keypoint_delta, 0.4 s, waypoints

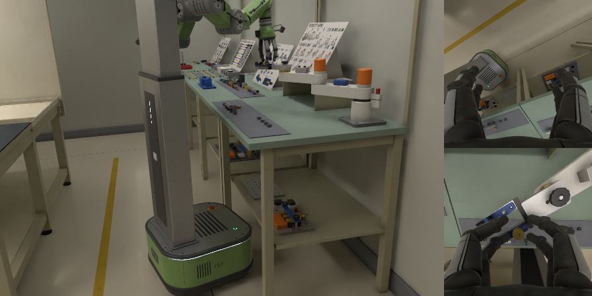R 212 170 1884, 8 100 2, 25 0 -97, 31, tips 18 -23 147, 18 24 146, -18 23 146, -18 -23 146. L -391 204 2209, 0 100 0, 27 0 96, 126, tips 18 74 147, 18 -74 147, -18 -74 147, -18 74 147. Base. Camera 1196, -1 30 95, 100 4 0

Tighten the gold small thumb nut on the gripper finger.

R497504503468500490518500536t500500500i500500500m500500500r500500500 L500500500500500500500500500 B500500500
